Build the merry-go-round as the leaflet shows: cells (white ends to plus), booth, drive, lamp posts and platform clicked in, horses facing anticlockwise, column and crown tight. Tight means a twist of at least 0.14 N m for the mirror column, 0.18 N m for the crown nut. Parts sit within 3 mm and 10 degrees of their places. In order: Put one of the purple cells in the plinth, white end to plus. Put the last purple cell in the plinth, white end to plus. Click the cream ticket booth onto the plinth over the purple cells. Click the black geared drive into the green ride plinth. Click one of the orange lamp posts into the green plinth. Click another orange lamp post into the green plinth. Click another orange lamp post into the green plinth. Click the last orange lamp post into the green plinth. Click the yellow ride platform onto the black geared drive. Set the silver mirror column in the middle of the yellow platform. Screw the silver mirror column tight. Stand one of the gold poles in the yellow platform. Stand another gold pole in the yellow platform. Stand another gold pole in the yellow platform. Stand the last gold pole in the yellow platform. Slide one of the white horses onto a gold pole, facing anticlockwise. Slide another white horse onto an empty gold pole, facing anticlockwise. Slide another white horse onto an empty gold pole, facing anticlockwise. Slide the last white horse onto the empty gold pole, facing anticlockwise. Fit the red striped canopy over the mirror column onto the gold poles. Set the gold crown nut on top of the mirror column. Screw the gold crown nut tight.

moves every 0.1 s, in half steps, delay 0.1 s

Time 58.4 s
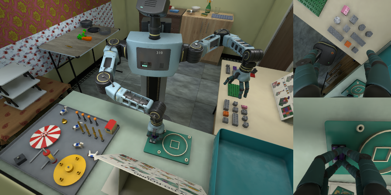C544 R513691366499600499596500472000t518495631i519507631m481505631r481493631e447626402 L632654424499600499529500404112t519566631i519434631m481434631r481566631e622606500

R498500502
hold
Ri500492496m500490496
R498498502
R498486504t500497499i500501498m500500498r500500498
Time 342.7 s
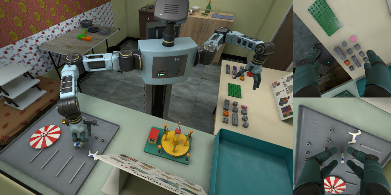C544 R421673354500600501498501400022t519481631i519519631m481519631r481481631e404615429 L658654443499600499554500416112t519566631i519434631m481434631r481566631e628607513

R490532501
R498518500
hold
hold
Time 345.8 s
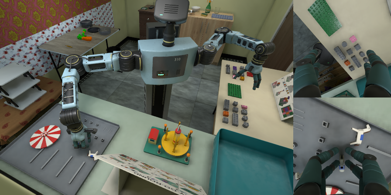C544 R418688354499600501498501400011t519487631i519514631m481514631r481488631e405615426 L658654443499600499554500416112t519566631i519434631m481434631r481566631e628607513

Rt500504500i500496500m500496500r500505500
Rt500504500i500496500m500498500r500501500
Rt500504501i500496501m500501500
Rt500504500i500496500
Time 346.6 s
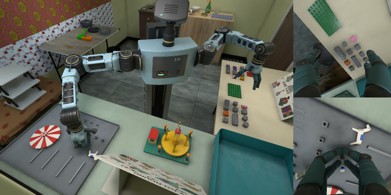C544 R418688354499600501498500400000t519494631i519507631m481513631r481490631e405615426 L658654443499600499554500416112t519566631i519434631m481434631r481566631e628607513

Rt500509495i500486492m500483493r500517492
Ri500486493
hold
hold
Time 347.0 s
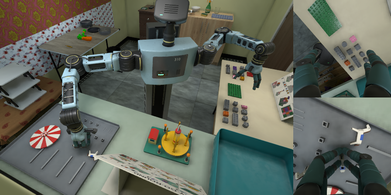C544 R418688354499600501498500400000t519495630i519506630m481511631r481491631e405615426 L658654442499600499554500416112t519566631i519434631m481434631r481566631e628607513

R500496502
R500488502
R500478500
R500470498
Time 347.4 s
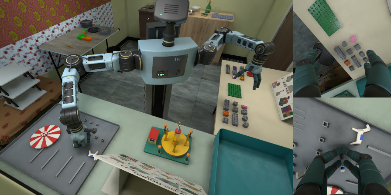C544 R418687354499600500498500400000t519495630i519506630m481511631r481491631e405615427 L658654442499600499554500416112t519566631i519434631m481434631r481566631e628607513

R498468498
R498472500
R498480502500498502500
hold
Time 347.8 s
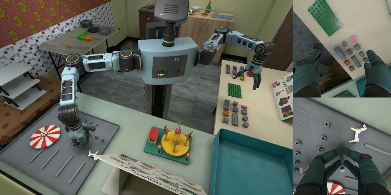C544 R418682354499600500499500400000t519495630i519506630m481511631r481491631e404615428 L658654442499600499554500416112t519566631i519434631m481434631r481566631e628607513

hold
R500498502500500500500
R500500502
hold
R502494502
R508472499
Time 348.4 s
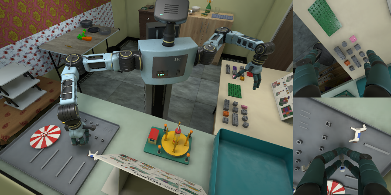C544 R418682354499600500499500400000t519495630i519506630m481511631r481491631e404615428 L658654443499600499554500416112t519566631i519434631m481434631r481566631e628607513

R522446498500502500500
R552420494
R584406492498504500500
R611408488498506500500
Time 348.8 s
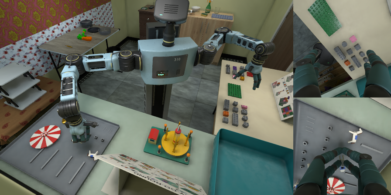C544 R425671353499600500498500400000t519495630i519506630m481511631r481492631e404614427 L658654443499600499554500416112t519566631i519434631m481434631r481566631e628607513

R627420487498508502500
R633432486500508500500
R635442484498510500500
R639448482498510500500e532488412
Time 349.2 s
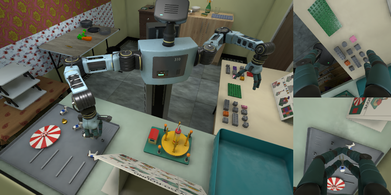C544 R445659351498600499494499400000t519495630i519506630m481511631r481492631e407614417 L659654442499600499554500416112t519566631i519434631m481434631r481566631e628607513

R645454482498512500500e539484403
R649460481498512500500e549480396
R649466481496512500500e561476395
R649472481496512500500e569480397
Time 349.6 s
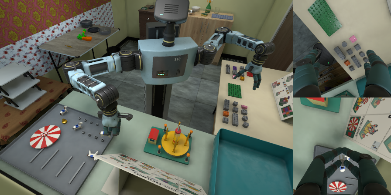C544 R469652349497600498487497401000t519495630i519506630m481511631r481492631e414611401 L659654442499600499554500416112t519566631i519434631m481434631r481566631e628607513

R647478481496512500500e579480400
R647480485496514500500
R648480489496514498500
R648480491496514498500
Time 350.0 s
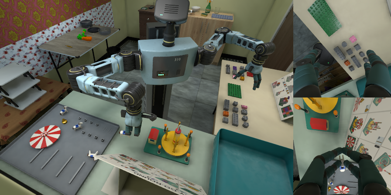C544 R489649346495600496481496402000t519495630i519506630m481511631r481492631e425608388 L659654442499600499554500416112t519566631i519434631m481434631r481566631e628607513

R648480491496512498500
R650484489496512498500e622478435
R650488489494510498500e628478445
R650494489494510498500e631478457
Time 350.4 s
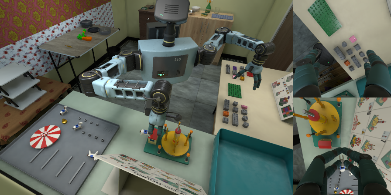C544 R514646345495600495474494404000t519495630i519506630m481511631r481492631e443605376 L659654442499600499554500416112t519566631i519434631m481434631r481566631e628607513

R646500490496510498500
R639508484496508498500
R625516483496506498500
R589524486496504498500
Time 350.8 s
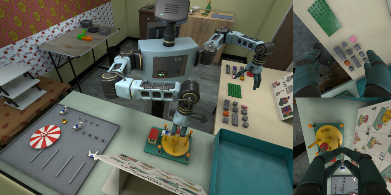C544 R537646343494600494469492405000t519495630i519506630m481511631r481492631e465602370 L659654442499600499554500416112t519566631i519434631m481434631r481566631e628607513

R554530492
R520534497
R504534498
R498524498
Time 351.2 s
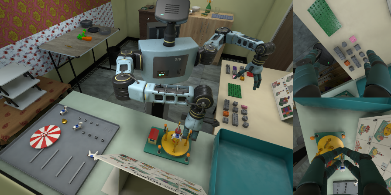C544 R547651342494600493467491406000t519495630i519506630m481511631r481492631e477604370 L659654442499600499554500416112t519566631i519434631m481434631r481566631e628607513

R500514498
hold
hold
R498500502
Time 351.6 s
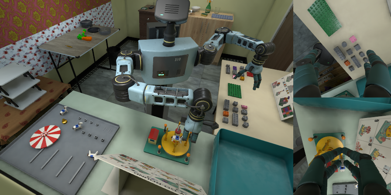C544 R547654341495600493467491406000t519495630i519506630m481511631r481492631e477606369 L659654442499600499554500416112t519566631i519434631m481434631r481566631e628607513

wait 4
R496498502
hold
hold
hold
R498502502500500502500
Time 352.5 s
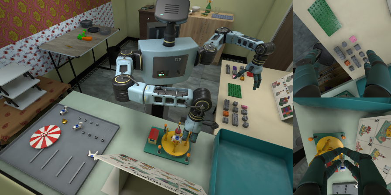C544 R547654342495600492467491406000t519495630i519506630m481511631r481492631e476606369 L659654442499600499554500416112t519566631i519434631m481434631r481566631e628607513

R498506502
R498506502498500502500
hold
hold
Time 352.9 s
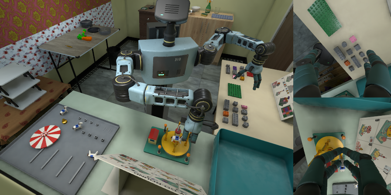C544 R547655342494599492467490406000t519495630i519506630m481511631r481492631e477606369 L659654442499600499554500416112t519566631i519434631m481434631r481566631e628607513

hold
hold
R496500502500500502500
R496500502500500504500
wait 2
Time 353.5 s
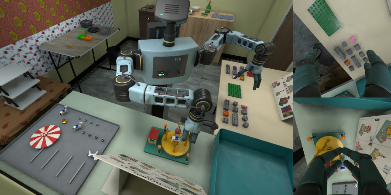C544 R547655342493599492467490406000t519495630i519506630m481511631r481492631e477606369 L659654442499600499554500416112t519566631i519434631m481434631r481566631e628607513

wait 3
R500500502
R500500502498500502500
R500502502
R500504502
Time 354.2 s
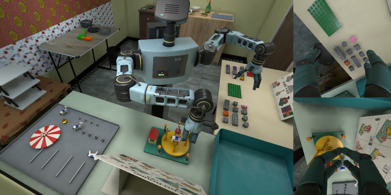C544 R547655342491599492468489406000t519495630i519506630m481511631r481492631e478606369 L659654442499600499554500416112t519566631i519434631m481434631r481566631e628607513

R500506502
R498508502
R498510500
R496512502
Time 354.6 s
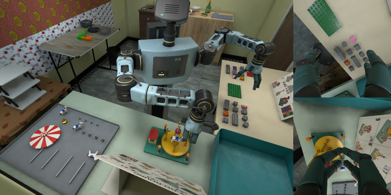C544 R547656342491599491468489406000t519495630i519506630m481511631r481492631e479606369 L659654442499600499554500416112t519566631i519434631m481434631r481566631e628607513

R498514502
R498514500
R498512500
R498512500
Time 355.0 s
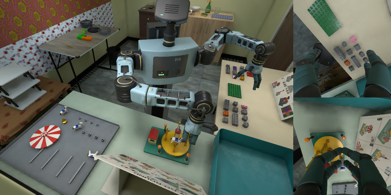C544 R547658342491599491468489406000t519495630i519506630m481511631r481492631e478607369 L659654442499600499554500416112t519566631i519434631m481434631r481566631e628607513

R496512500
R496512502
R496512502
R496514502
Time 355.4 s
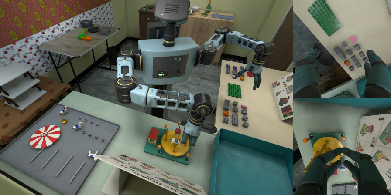C544 R547660341491599491468488406000t519495630i519506630m481511631r481492631e478608369 L659654442499600499554500416112t519566631i519434631m481434631r481566631e628607513

R496514502
R498514502
R498514502
R498514502e502500500
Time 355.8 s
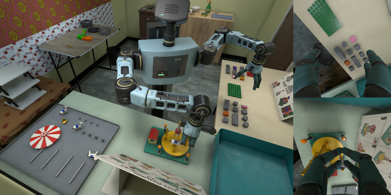C544 R547663341491599491468488406000t519495630i519506630m481511631r481492631e478610369 L659654442499600499554500416112t519566631i519434631m481434631r481566631e628607513

R498516502
R498514500
R496516500
R498516500
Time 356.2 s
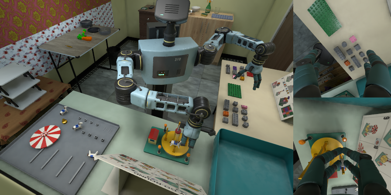C544 R547665341491599491468488406000t519495630i519506630m481511631r481492631e478610369 L659654442499600499554500416112t519566631i519434631m481434631r481566631e628607513

R498514500
R498514500
R498510500
hold
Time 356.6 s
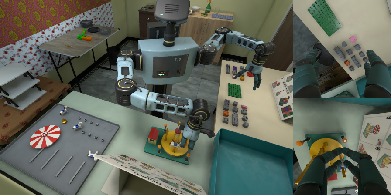C544 R547668341491599491468489406000t519495630i519506630m481511631r481492631e478611369 L659654442499600499554500416112t519566631i519434631m481434631r481566631e628607513

hold
hold
hold
R498500504502500500500
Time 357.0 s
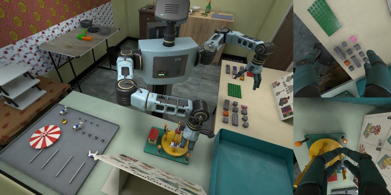C544 R547669341491599491468488406000t519495630i519506630m481511631r481492631e478612369 L659654442499600499554500416112t519566631i519434631m481434631r481566631e628607513

hold
R498500504
hold
hold
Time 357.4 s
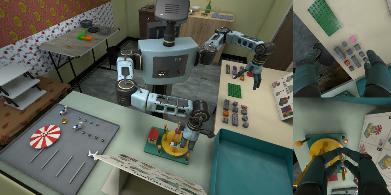C544 R547669341491599492468489406000t519495630i519506630m481511631r481492631e478612369 L659654442499600499554500416112t519566631i519434631m481434631r481566631e628607513

Rt500506497i500489494m500486494r500514493
Rt500500499i500497498m500493497r500506497
Rt500492501i500507501m500502500r500496500
Rt500490501i500510501m500505500r500493500
Rm500505500r500493500
Rm500505501
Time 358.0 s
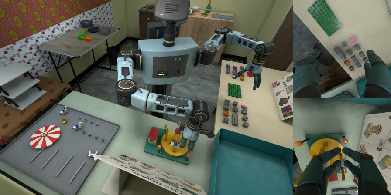C544 R547669341491599492468489406006t519489630i519510630m481513631r481488631e478612369 L659654442499600499554500416112t519566631i519434631m481434631r481566631e628607513

Rm500502500r500498500
hold
R498498502
hold
R498498504
hold
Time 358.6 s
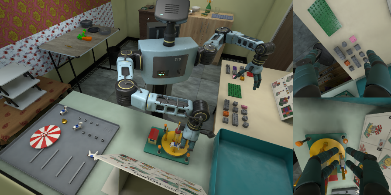C544 R547669342491599492468489406016t519484631i519516631m481516631r481484631e478612369 L659654442499600499554500416112t519566631i519434631m481434631r481566631e628607513

hold
hold
R500472500
R498444500
R482410503
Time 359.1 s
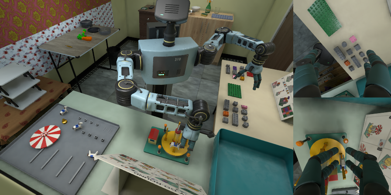C544 R547668342490599492468489406016t519484631i519516631m481516631r481484631e478612369 L659654442499600499554500416112t519566631i519434631m481434631r481566631e628607513

R461392513500498500500
R432398525502494500500e432452507
R404416535502490500500
R381448543504486500500
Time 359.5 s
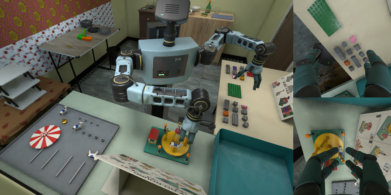C544 R543653343491599492469489406016t519484631i519516631m481516631r481484631e473605369 L659654442499600499554500416112t519566631i519434631m481434631r481566631e628607513

R365472550504482502500
R361490554506480502500
R362498556506478502500
R361500554506478502500e370512559
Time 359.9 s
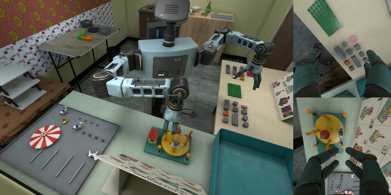C544 R523647349492599492477490403016t519484631i519516631m481516631r481484631e453603372 L659654442499600499554500416112t519566631i519434631m481434631r481566631e628608513

R359502554506476502500e371512573
R359506554506474502500e378516585
R360512556508474499500e379524601
R362518556508472499500e390526612
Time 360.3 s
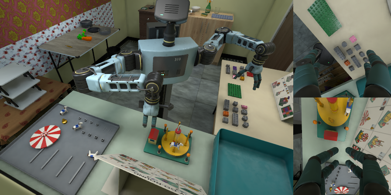C544 R501647357493600493490492401016t519484631i519516631m481516631r481484631e431605383 L659654442499600499554500416112t519566631i519434631m481434631r481566631e628607513

R362522556508472499500e399528626
R357522552506472502500e410526639
R355518550506472502500
R357520550506472500500
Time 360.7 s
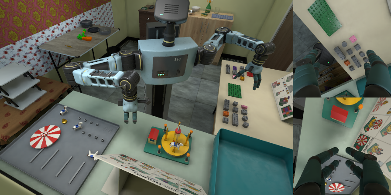C544 R478650365495600495506495400016t519484631i519516631m481516631r481484631e414610402 L659654442499600499554500416112t519566631i519434631m481434631r481566631e628607513

R361522554506472500500
R361526554506472500500
R361530554504474500500
R361532552504474500500e503518648
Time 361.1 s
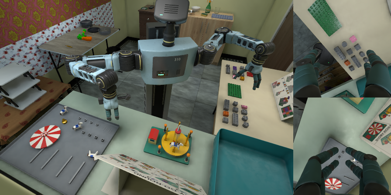C544 R456653373497600497521497402016t519484631i519516631m481516631r481484631e404614428 L658654443499600499554500416112t519566631i519434631m481434631r481566631e628607513

R365536552504476500500e513518631
R367540550504478500500e520518617
R369546547504480500500e523512603
R371552547504482502500e526508586
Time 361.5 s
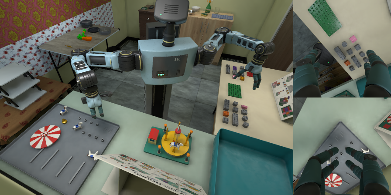C544 R434658380499600498534499406016t519484631i519516631m481516631r481484631e405616450 L658654443499600499554500416112t519566631i519434631m481434631r481566631e628608513

R377558549502484502500
R391568544502486502500
R411580538
R438580527502494502500
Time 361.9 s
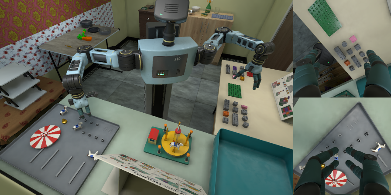C544 R414667387500600499543499410016t519484631i519516631m481516631r481484631e409617463 L658654443499600499554500416112t519566631i519434631m481434631r481566631e628607513

R465568517e505502510
R484546507500498502500e502506506
R494526504
R498510502
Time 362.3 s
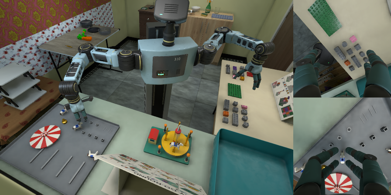C544 R406679390499600500545500411016t519484631i519516631m481516631r481484631e410617466 L658654443499600499554500416112t519566631i519434631m481434631r481566631e628607513

R500504500
hold
hold
hold
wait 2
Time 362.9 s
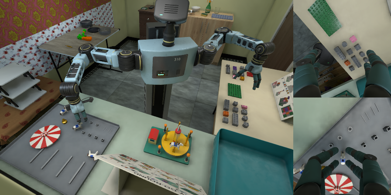C544 R406680390499600500546500411016t519484631i519516631m481516631r481484631e410618466 L658654443499600499554500416112t519566631i519434631m481434631r481566631e628607513

R502500498
hold
hold
R502500498
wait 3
R500510498500498500500t500497500i500503500m500503500r500497500
